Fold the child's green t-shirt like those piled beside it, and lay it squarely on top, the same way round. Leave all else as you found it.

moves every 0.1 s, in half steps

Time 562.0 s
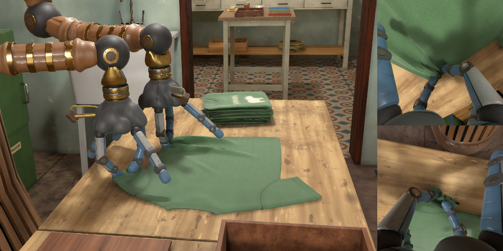C520 R459622509504600496571500570020t500480678i641500662m500519678r354500657e353541499 L482622555505600499483500401021t500521678i646500658m500480678r355500658e391543611

Rt500497501i505500495m501506503 Lm501493504
Rt500499501m500502501 Lt500501501m501498501
Rt500506497i501500499m500491495r503500503 Lt500493497i497500503m500511495r503500502
Rt500514493i498500501m500481489r507500506 Lt500485492i493500506m500522487r507500506
Rt500517490i495500504m500475484r508500506 Lt500482489i493500506m500526483r508500506
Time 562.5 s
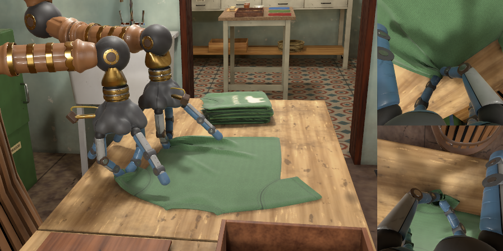C520 R459623509504600496571501570000t500488674i638500664m500508672r358500661e353541499 L482623555505600499483500401001t500513674i642500662m500491673r359500662e391543611

Ri494500505m500483489r508500506 Lt500489494i492500506m500516490r508500506
Rt500512492i495500503m500483488r508500506 Lt500488493i492500506m500517489r508500506
Rt500514491i496500502m500480486r508500505 Lt500485490i492500506m500522484r508500505
Rt500515490i496500502m500479485r508500505 Lt500484489i492500505m500523483r508500505
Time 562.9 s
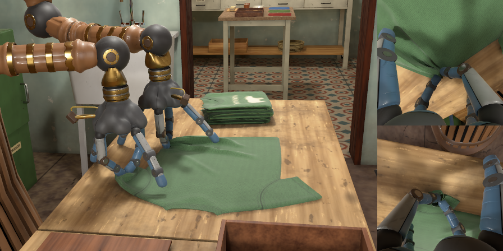C520 R459622509504600496571500570000t500488674i630500670m500507672r369500668e353541499 L482623555505600499483500401001t500512674i632500669m500492673r369500669e390543611

Ri492500505r508500505 Li492500505r508500505
Ri492500505m500479484r508500505 Li493500504r508500505
Ri492500504r509500505 Li493500504r509500505
Ri495500502r509500504 Li494500503r508500504
